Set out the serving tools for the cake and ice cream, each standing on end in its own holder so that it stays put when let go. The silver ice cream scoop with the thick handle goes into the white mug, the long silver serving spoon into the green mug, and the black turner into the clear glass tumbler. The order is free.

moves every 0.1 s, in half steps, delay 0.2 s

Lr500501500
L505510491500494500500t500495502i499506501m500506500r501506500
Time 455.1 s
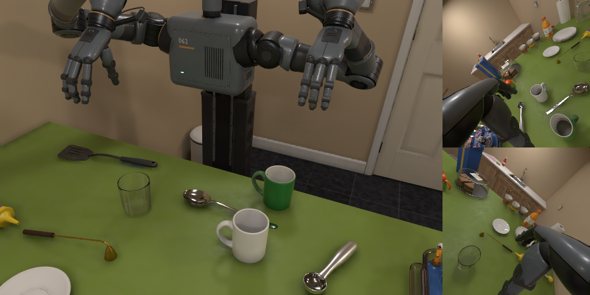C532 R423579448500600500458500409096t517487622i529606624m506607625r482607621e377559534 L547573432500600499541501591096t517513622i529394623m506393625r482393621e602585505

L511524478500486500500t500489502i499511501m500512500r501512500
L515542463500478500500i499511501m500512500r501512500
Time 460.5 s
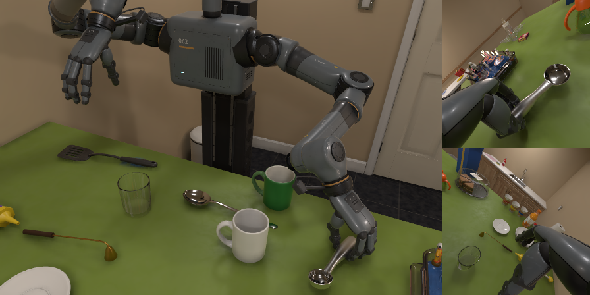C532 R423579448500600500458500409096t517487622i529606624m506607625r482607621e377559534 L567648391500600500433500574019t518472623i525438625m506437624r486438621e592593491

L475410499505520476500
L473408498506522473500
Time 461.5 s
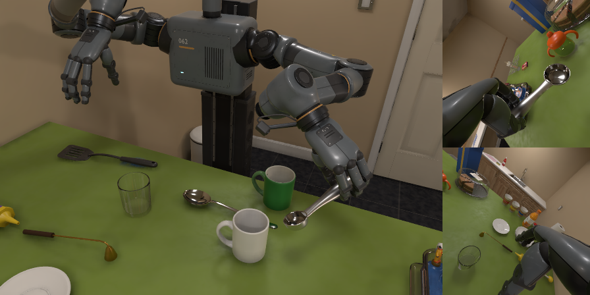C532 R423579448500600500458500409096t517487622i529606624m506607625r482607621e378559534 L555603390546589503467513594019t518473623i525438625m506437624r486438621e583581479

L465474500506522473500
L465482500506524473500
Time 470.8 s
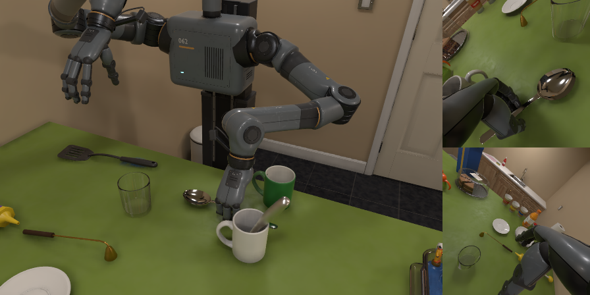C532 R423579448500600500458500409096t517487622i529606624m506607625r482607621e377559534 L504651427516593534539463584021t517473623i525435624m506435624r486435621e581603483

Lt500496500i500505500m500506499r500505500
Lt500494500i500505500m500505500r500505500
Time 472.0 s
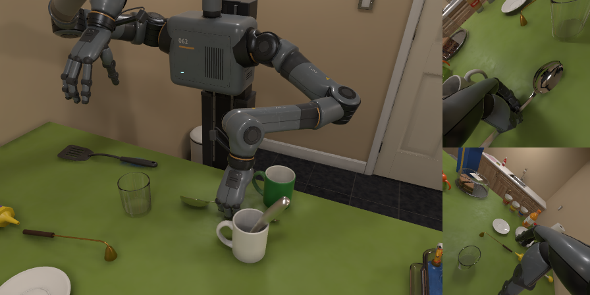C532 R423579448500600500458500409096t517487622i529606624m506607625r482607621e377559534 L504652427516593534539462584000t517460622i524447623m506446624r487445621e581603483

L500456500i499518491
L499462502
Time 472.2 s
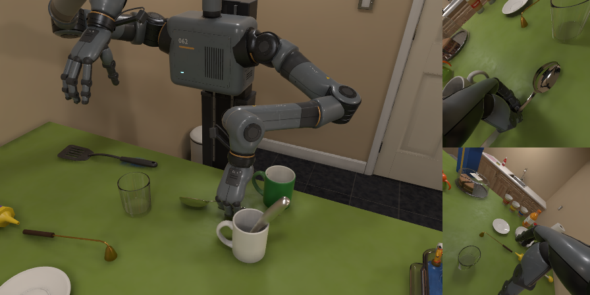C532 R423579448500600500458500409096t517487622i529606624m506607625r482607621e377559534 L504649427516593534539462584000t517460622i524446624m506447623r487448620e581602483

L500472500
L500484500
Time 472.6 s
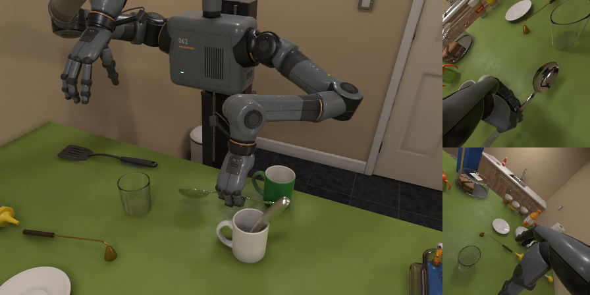C532 R423579448500600500458500409096t517487622i529606624m506607625r482607621e377559534 L504641427516593534539463584000t517460622i524446624m506447623r487448620e582599482

L500476500498502493500
L500448500498504487500
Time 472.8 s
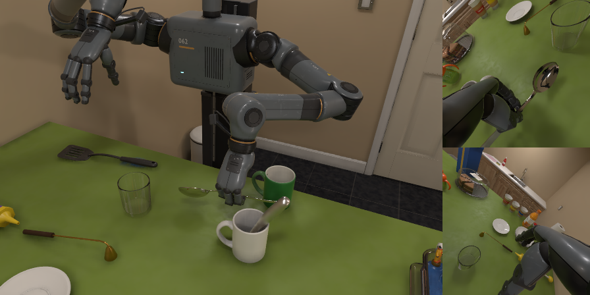C532 R423579448500600500458500409096t517487622i529606624m506607625r482607621e377559534 L504641427516593534539462584000t517460622i524446624m506447623r487448620e582599482

L501422502497504482500
L501406502496506478500e474454467
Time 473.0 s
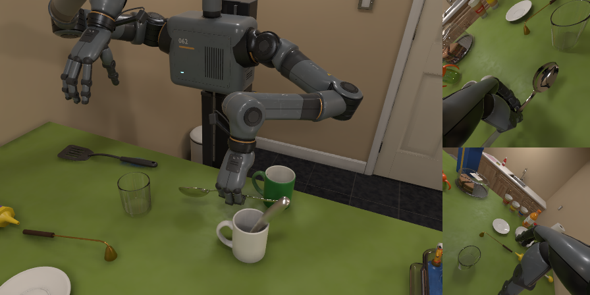C532 R423579448500600500458500409096t517487622i529606624m506607625r482607621e377559534 L504639427518593533539462584000t517460622i524446624m506447623r487448620e581598481

L501396502495506474500e475430465
L501396502496506472500e472408467
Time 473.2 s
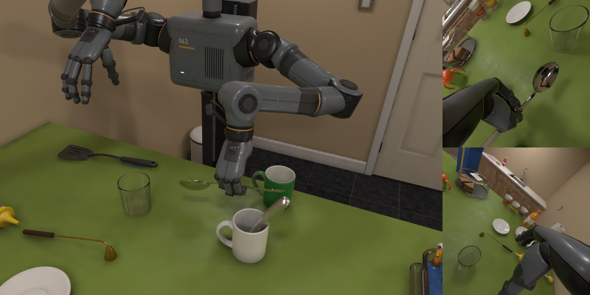C532 R423579448500600500458500409096t517487622i529606624m506607625r482607621e377559534 L505631427524592532537461584000t517460622i524446624m506447623r487448620e579595478

L508396502494508471500e476406474
L513398504493508469500t503476489e475412484
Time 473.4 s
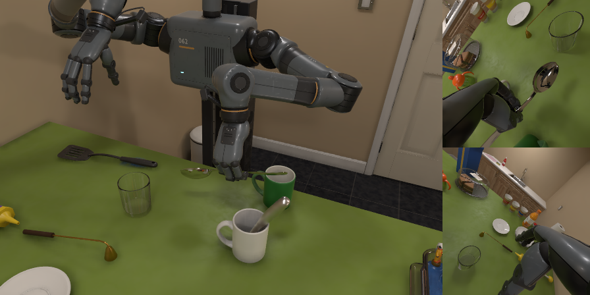C532 R423579448500600500458500409096t517487622i529606624m506607625r482607621e377559534 L505620427534589530535459584000t517460622i524446624m506447623r487448620e576588474

L522410504493508467500e479422492
L530426505493508467500e485430500
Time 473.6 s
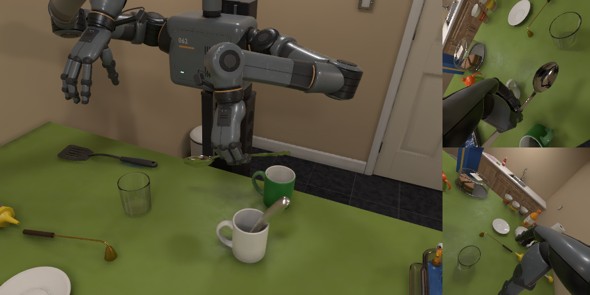C532 R423579448500600500458500409096t517487622i529606624m506607625r482607621e377559534 L506608427544586527533457584000t517460622i524446624m506447623r487448620e574578471

L539444503493508467500e497434510
L546462505494508465500e505434518
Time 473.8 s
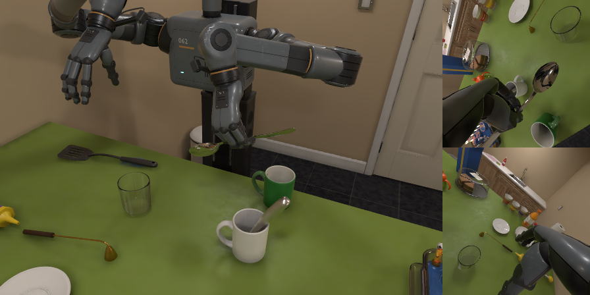C532 R423579448500600500458500409096t517487622i529606624m506607625r482607621e377559534 L509598427556580523530455584000t517460622i524446624m506447623r487448620e571569470

L555480506494508465500e513444525
L561494506494508465500e521458527
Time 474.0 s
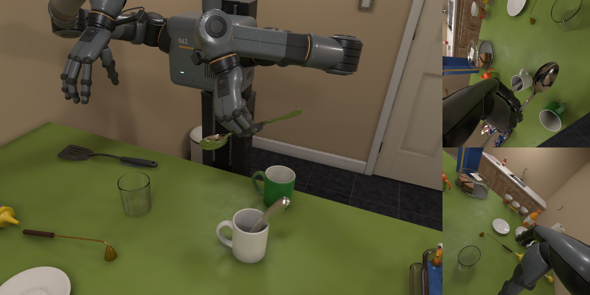C532 R423579448500600500458500409096t517487622i529606624m506607625r482607621e378559534 L513591428566572519526454585000t517460622i524446624m506447623r487448620e571562471

L567508505494508465500e527472529
L570516504493508467500e529486528
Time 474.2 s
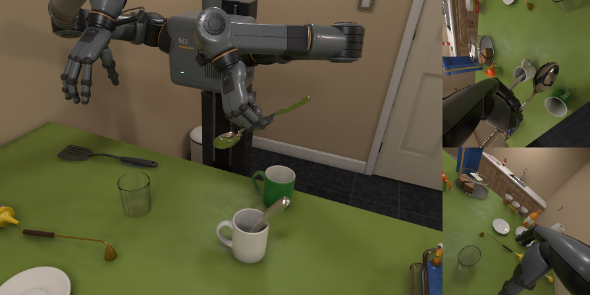C532 R423579448500600500458500409096t517487622i529606624m506607625r482607621e377559534 L520589428576563516522452585000t517460622i524446624m506447623r487448620e572555474

L570520504493508467500e531492528
L565518505493508469500e526496524
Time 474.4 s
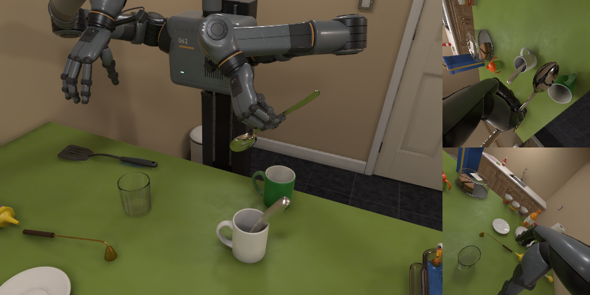C532 R423579448500600500458500409096t517487622i529606624m506607625r482607621e377559534 L527589429584553512518451585000t517460622i524446624m506447623r487448620e575552477

L549514504495506475500e522500519
L532510503497504482500e513500512
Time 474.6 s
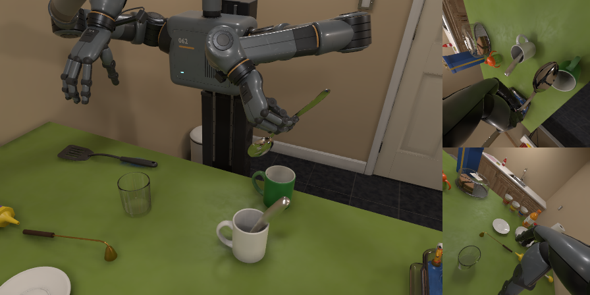C532 R423579448500600500458500409096t517487622i529606624m506607625r482607621e377559534 L535591429590542508515451586000t517460622i524446624m506447623r487448620e578551480

L516504501
hold
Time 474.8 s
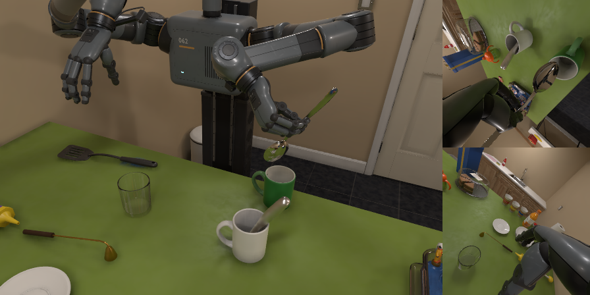C532 R423579448500600500458500409096t517487622i529606624m506607625r482607621e377559534 L541592429594533505512452587000t517460622i524446624m506447623r487448620e581551482

hold
hold
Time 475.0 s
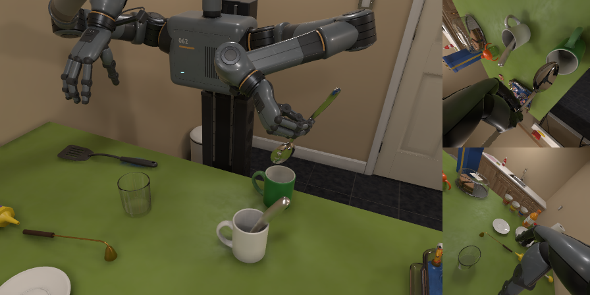C532 R423579448500600500458500409096t517487622i529606624m506607625r482607621e377559534 L544593430595530504511452587000t517460622i524446624m506447623r487448620e582551483

L506520495
L511540491501500502500
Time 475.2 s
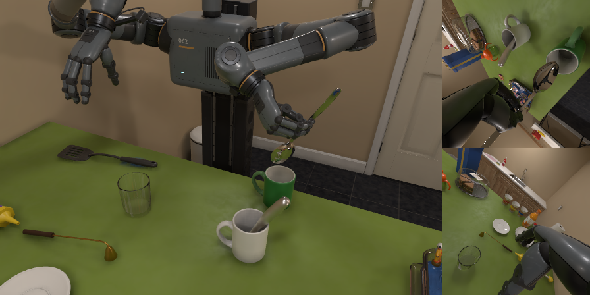C532 R423579448500600500458500409096t517487622i529606624m506607625r482607621e377559534 L544593429595530504511452587000t517460622i524446624m506447623r487448620e582551483

L509552492
L502554499499500502500
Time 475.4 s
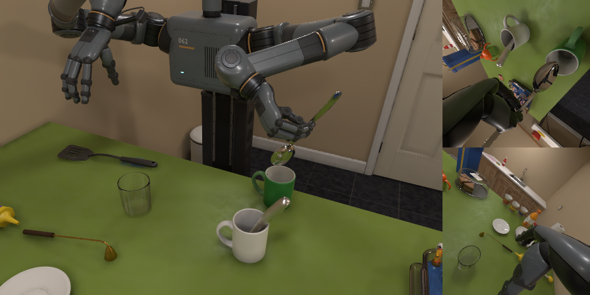C532 R423579448500600500458500409096t517487622i529606624m506607625r482607621e377559534 L544596429595530504511452587000t517460622i524446624m506447623r487448620e582552483

L499556504
L498556508
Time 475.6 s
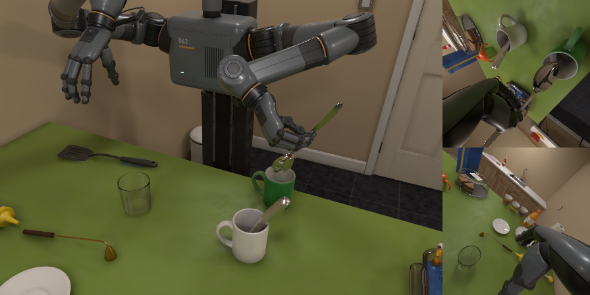C532 R423579448500600500458500409096t517487622i529606624m506607625r482607621e377559534 L545601428595531504512451587000t517460622i524446624m506447623r487448620e582553483

L498554508
L500552506
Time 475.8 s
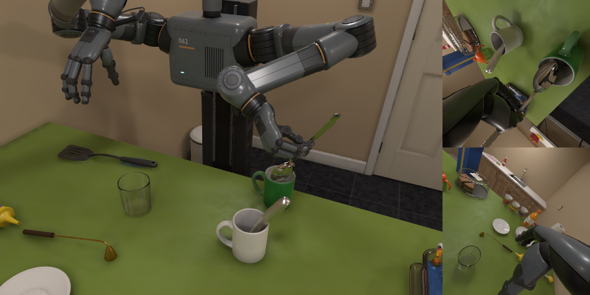C532 R423579448500600500458500409096t517487622i529606624m506607625r482607621e377559534 L545607429595531504512452587000t517460622i524446624m506447623r487448620e582555482

L501546504
L499538504t503477490i498519491r500503499
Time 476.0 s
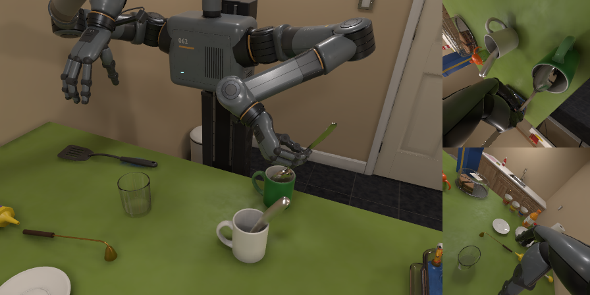C532 R423579448500600500458500409096t517487622i529606624m506607625r482607621e377559534 L545613429595531504512452587000t517460622i524446624m506447623r487448620e581556481

L499528504
L499520504e493498496
